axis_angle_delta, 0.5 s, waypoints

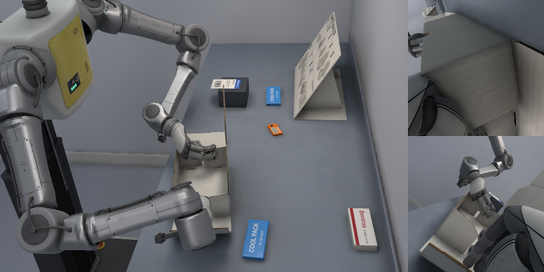R 522 -316 79, -6 34 -94, -15 93 34, 13, tips 15 26 134, 25 55 135, 7 57 135, -11 54 132. L 509 27 60, 92 14 -36, -13 99 4, 0, tips 17 -43 134, 24 -57 135, 7 -56 136, -11 -43 127. Base. Camera 771 -1215 988, -18 81 -56, 98 17 -8

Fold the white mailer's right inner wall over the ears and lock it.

right position: -0.9 5.4 4.8; rotation: -0.99 -0.17 0.00 17.5; gripper: 0.0; thumb: 0.2 2.3 -0.5; index: -0.3 -1.3 -0.4; middle: 0.0 -0.5 -0.2; ring: 0.0 -0.2 0.0
left position: 0.0 0.1 -0.8; rotation: 0.32 -0.95 -0.01 1.8; thumb: 0.2 -2.1 -0.9; index: -0.1 1.4 -0.6; middle: -0.1 0.8 -0.4; ring: 0.0 -0.6 0.3
base: 0.0 0.0 0.0
